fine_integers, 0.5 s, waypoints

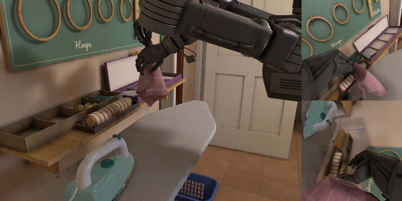R 504 132 1185, 57 -36 -74, 53 85 -1, 23, tips 12 22 104, 18 58 105, 3 58 105, -11 58 102, -23 60 92. L 533 70 1286, 1 -27 -96, -97 23 -7, 0, tips 14 -40 105, 19 -46 107, 3 -35 103, -11 -38 103, -23 -40 92. Base. Camera 37 911 1366, 48 -82 -30, -87 -50 0
50385,13224,118482,6631,23325,-2617,2348,1240,2152,10416,1770,5759,10503,312,5760,10505,-1073,5804,10218,-2332,6033,9199,53308,7027,128600,18334,-23294,3228,0,1405,-4009,10456,1925,-4640,10670,319,-3500,10325,-1098,-3816,10254,-2342,-4015,9209,0,0,0

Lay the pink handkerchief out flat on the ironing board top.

51111,12360,117030,6633,23321,-2586,2343,1247,2125,10422,1771,5737,10503,308,5836,10510,-1076,5855,10223,-2324,6060,9199,53300,7021,128611,18339,-23295,3217,0,1506,-6290,9389,1578,-2765,9895,397,-3315,10192,-1095,-3896,10251,-2329,-4063,9206,0,1,0
